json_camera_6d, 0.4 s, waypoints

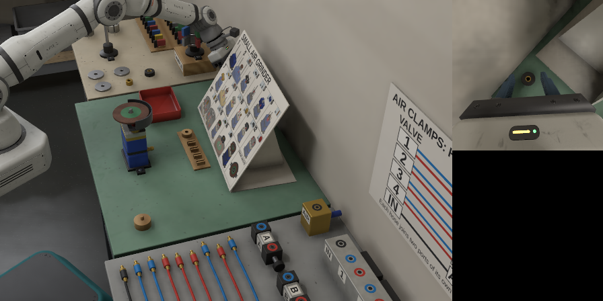R 40 -242 2046, 51 80 31, -44 55 -71, 55. Base. Camera 1128, 1 -79 -62
{"arm": {"position": [0.040, -0.242, 2.046], "rotation": [0.739, -0.222, -0.636, -0.442, 0.553, -0.706], "gripper": 0.055}, "base": [0.000, 0.000, 0.000]}

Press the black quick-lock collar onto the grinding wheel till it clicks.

{"arm": {"position": [0.040, -0.236, 2.050], "rotation": [0.738, -0.221, -0.638, -0.443, 0.555, -0.704], "gripper": 0.055}, "base": [0.000, 0.000, 0.000]}
